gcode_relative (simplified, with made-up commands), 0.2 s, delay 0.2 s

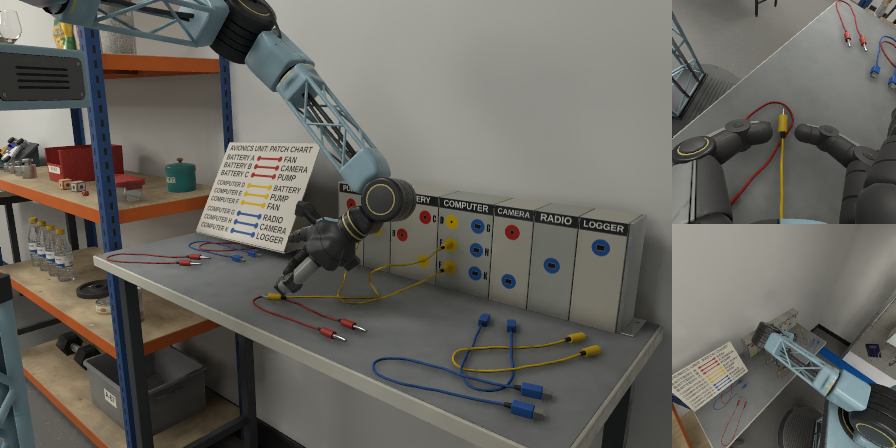R 454 -290 51, 1 78 -63, 97 13 18, 24, tips 0 -25 158, 30 125 157, 0 22 160, -30 125 157. Base. Camera -469 -713 412, 92 31 -24, 32 -95 -1

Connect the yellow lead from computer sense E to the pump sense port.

G91 G1 X-1.8 Y2.4 Z-12.8 A0.0 B-0.1 C-0.3 S24.2
